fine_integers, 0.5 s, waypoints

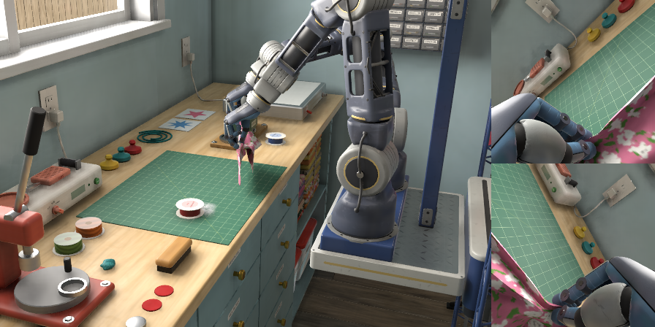R 623 -180 1022, 1 0 -100, 94 35 1, 0, tips 12 30 105, 21 38 104, 6 40 105, -8 36 47. L 555 10 1023, 1 1 -100, -94 -35 -1, 0, tips 15 -31 105, 20 -40 105, 5 -38 104, -8 -36 47. Camera 74 1347 1533, 30 -88 -37, -94 -33 1
62262,-17991,102215,17840,25764,97,0,1217,2979,10546,2110,3792,10407,646,3994,10538,-844,3603,4665,55510,964,102319,-25776,17793,-1,0,1457,-3052,10547,1972,-4046,10501,469,-3823,10406,-833,-3626,4659

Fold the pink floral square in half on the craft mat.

60111,-18852,102500,18018,25704,-4,0,1524,5570,9463,1541,2873,9972,437,2997,9968,-839,3491,4781,53350,284,102567,-25760,17766,-72,0,1510,-5495,9515,1654,-2956,10024,416,-3164,9962,-830,-3604,4675
